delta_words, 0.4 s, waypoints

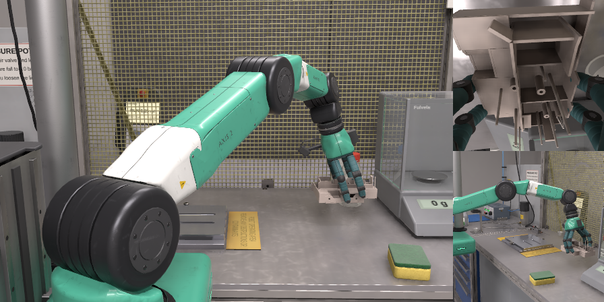R 299 319 1074, 33 94 6, 3 -8 100, 92, tips 18 -56 148, 18 51 147, -18 52 147, -18 -55 147. Camera 415, 0 21 98, 100 1 0

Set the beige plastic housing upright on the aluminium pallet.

R left 28 up 4 near 1 close 15t500519500i500469497m500468497r500536496
